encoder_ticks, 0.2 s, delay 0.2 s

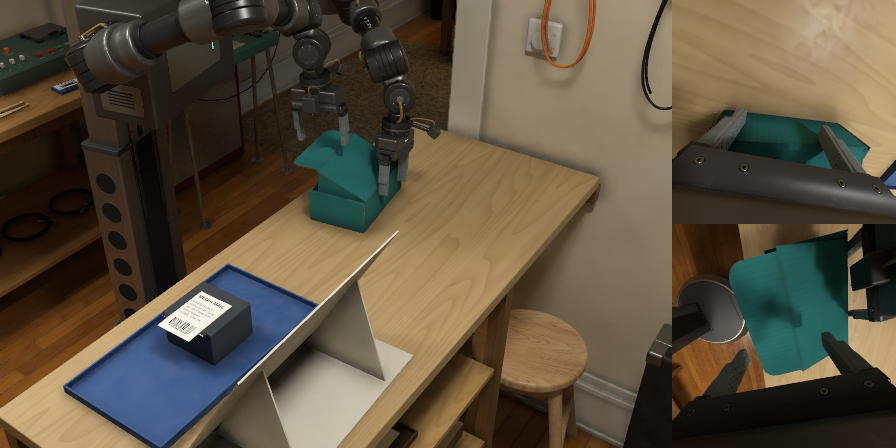R joints 118 3 -112 107 -64 16 106, 475 -30 1020, 10 0 -99, 99 -4 10, 100. L joints 98 -2 -119 60 -56 25 -24, 633 11 912, 3 -19 -98, -5 -98 19, 100. Torso joints 735. Base. Camera 1173 -1489 1879, -34 75 -56, 91 41 -1
3390,2079,776,3263,1317,2224,3249,100,3163,2025,689,2729,1414,2327,1778,100,735,0,0,2048

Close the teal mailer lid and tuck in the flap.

3356,2069,749,3272,1338,2179,3262,100,3164,2026,690,2731,1414,2325,1779,100,735,0,0,2048
